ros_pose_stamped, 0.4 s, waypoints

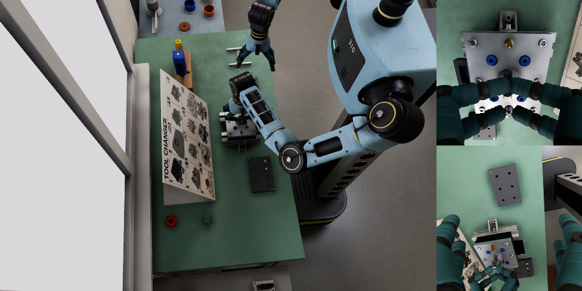R 301 -235 1030, 3 13 -99, -98 20 0, 112, tips 19 -66 131, 19 66 131, -19 66 131, -19 -66 131. L 376 -54 947, 0 -1 -100, 100 1 0, 0, tips 19 6 108, 19 -6 108, -19 -11 109, -19 11 109. Base. Camera 482 577 2106, -1 -41 -91, -100 8 -2
right_pose: {position: {x: 0.3007, y: -0.2346, z: 1.0301}, orientation: {x: -0.631, y: 0.773, z: 0.042, w: 0.054}}
right_gripper: {position: 0.1117}
right_thumb: {thumb_x: 0.0187, thumb_y: -0.0661, thumb_z: 0.1313}
right_index: {index_x: 0.0186, index_y: 0.0660, index_z: 0.1313}
right_middle: {middle_x: -0.0186, middle_y: 0.0662, middle_z: 0.1309}
right_ring: {ring_x: -0.0186, ring_y: -0.0660, ring_z: 0.1315}
left_pose: {position: {x: 0.3765, y: -0.0540, z: 0.9472}, orientation: {x: 0.703, y: 0.712, z: -0.001, w: 0.002}}
left_gripper: {position: 0.0000}
left_thumb: {thumb_x: 0.0186, thumb_y: 0.0063, thumb_z: 0.1079}
left_index: {index_x: 0.0186, index_y: -0.0062, index_z: 0.1078}
left_middle: {middle_x: -0.0186, middle_y: -0.0112, middle_z: 0.1090}
left_ring: {ring_x: -0.0186, ring_y: 0.0110, ring_z: 0.1091}
base: {forward: 0.0000, left: 0.0000, turn_left: 0.000}

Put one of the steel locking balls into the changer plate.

right_pose: {position: {x: 0.3007, y: -0.2344, z: 1.0301}, orientation: {x: -0.631, y: 0.773, z: 0.042, w: 0.054}}
right_thumb: {thumb_x: 0.0187, thumb_y: -0.0665, thumb_z: 0.1313}
right_index: {index_x: 0.0186, index_y: 0.0663, index_z: 0.1312}
right_middle: {middle_x: -0.0186, middle_y: 0.0657, middle_z: 0.1314}
right_ring: {ring_x: -0.0186, ring_y: -0.0663, ring_z: 0.1314}
left_pose: {position: {x: 0.3764, y: -0.0528, z: 0.9386}, orientation: {x: 0.703, y: 0.712, z: -0.001, w: 0.002}}
left_thumb: {thumb_x: 0.0186, thumb_y: 0.0049, thumb_z: 0.1069}
left_index: {index_x: 0.0186, index_y: -0.0037, index_z: 0.1061}
left_middle: {middle_x: -0.0186, middle_y: -0.0060, middle_z: 0.1060}
left_ring: {ring_x: -0.0186, ring_y: 0.0058, ring_z: 0.1061}
base: {forward: 0.0000, left: -0.0001, turn_left: 0.000}
